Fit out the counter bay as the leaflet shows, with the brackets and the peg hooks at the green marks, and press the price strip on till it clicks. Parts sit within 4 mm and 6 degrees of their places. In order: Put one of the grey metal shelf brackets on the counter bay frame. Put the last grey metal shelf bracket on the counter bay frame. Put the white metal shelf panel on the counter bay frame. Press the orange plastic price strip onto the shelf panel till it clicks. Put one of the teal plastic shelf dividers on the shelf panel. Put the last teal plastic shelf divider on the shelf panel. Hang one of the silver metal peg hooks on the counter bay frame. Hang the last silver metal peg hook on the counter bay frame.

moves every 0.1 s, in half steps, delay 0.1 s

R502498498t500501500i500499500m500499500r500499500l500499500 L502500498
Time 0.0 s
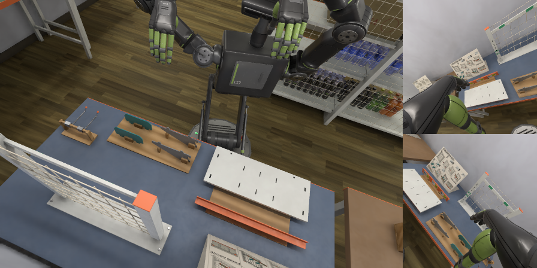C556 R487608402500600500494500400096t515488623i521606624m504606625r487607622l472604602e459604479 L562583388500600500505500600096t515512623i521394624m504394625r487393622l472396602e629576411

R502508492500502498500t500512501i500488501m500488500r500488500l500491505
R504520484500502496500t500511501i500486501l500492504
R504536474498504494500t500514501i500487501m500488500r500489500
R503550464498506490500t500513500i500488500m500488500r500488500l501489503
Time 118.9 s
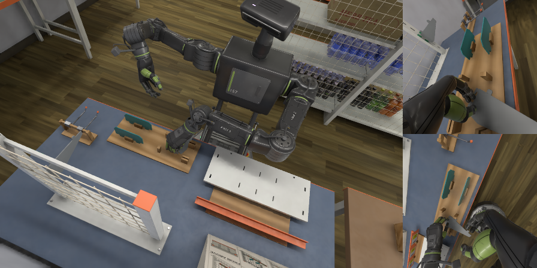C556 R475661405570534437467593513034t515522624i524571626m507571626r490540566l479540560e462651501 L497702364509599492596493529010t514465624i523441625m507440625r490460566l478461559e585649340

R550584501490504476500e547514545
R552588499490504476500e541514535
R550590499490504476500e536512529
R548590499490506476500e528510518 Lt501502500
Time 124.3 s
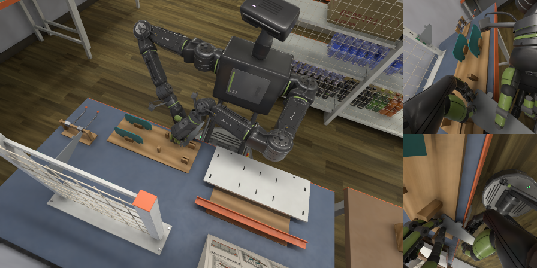C556 R511707390572500431500600500024t516526624i523565626m507565626r490540566l479540560e452647486 L501702375509599492596494529011t515466624i524440625m507440625r490460566l478461559e584650341

Rt500504500i500494500m500494500
Rt500506500i500494500m500494500
Rt500507499i500494499m500494499
Ri500494500m500494500
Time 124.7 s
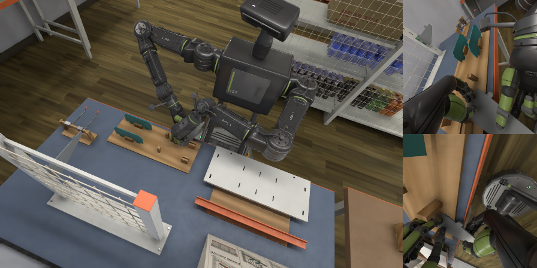C556 R511707390572500431500600500013t515531625i523559626m507559626r490540566l479540560e452647486 L501702375509599492596494529011t515466624i524440625m507440625r490460566l478461559e584650341

Rt500506500i500495500m500494500
Rt500504500i500495500
Rt500504500i500499499m499499499
R502498498t500502499i500497499m499497498
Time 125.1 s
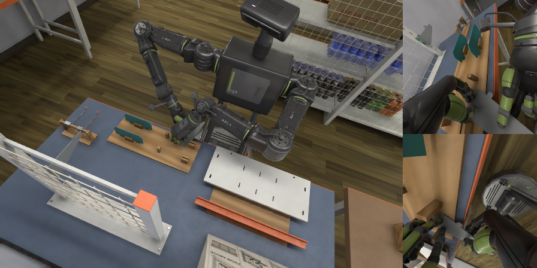C556 R511707390572500431500600500001t515537625i524553626m507553626r490540566l479540560e452647486 L501702375509599492596494529011t515466624i524440625m506441625r490460566l478461559e584650341

Rt501511496i498493497m499492496r500500499l500500498
Rt502519492i497489496m499488494r500500497
Rt503524490i496487495m499487493l501500497 Lm499499501
Rr500500497 Li500501500
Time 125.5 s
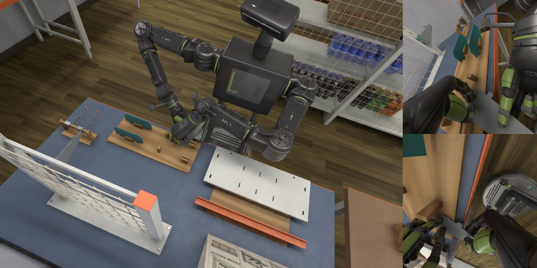C556 R511707390572500431500600500000t515539624i523552625m506552625r490540564l479540558e452647486 L501702375509599492596494529011t515466624i524440625m506441625r490460566l478461559e583650341

Rr500500497l501500497
hold
Rr500500497l500500498
Rr499500497l500500498 Lt501500500m501499501
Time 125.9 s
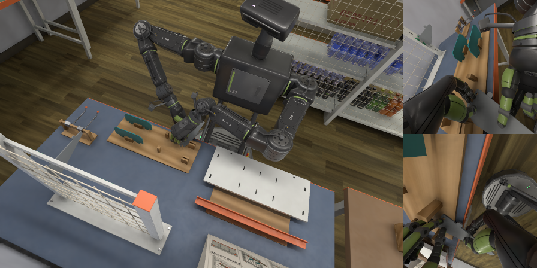C556 R511707390572500431500600500000t515539624i522552626m509552625r491540560l479540555e452647486 L501702375509599492596494529010t515466624i524441625m506441625r490460566l478461559e583650341

L502498500
Rr500501498l500501498 L502488498
L502474496m500499500
L502452492
